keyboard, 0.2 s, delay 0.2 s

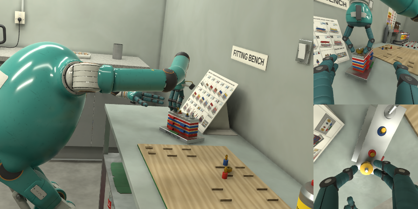R 144 455 1840, 0 100 0, -48 1 -88, 35, tips 0 -27 145, 12 26 147, -12 26 147. L 32 453 1877, 84 9 -53, -54 0 -84, 126, tips 0 75 145, 12 -74 147, -12 -74 147. Base. Camera 583, 3 24 97, 99 -11 0

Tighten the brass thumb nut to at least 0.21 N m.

R> x9 thumb 0 4 0 index 0 -6 -1 middle 0 -5 0
